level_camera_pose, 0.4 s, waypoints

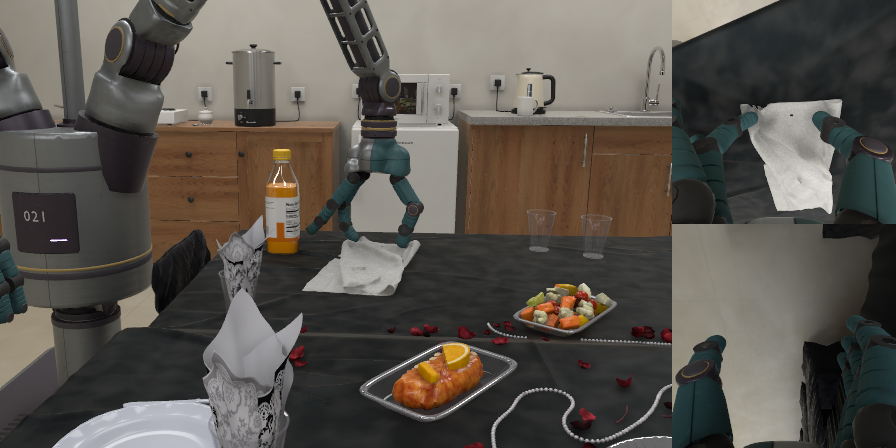R -585 316 886, 0 100 0, 100 0 -8, 202, tips 0 -119 232, 37 116 235, 0 116 235, -37 116 235. L 98 373 1538, -1 100 0, 92 0 -38, 96, tips 0 65 232, 37 -163 207, 0 -59 234, -37 -154 216. Camera 364, 0 22 98, 100 0 0
R354579471500600500600500492202t500500500i500500500m500500500r500500500 L525593634499600500592500462096t500500500i500500500m500500500r500500500

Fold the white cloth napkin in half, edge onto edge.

L526594634500600500592500462130t500513500m500478500r500494495
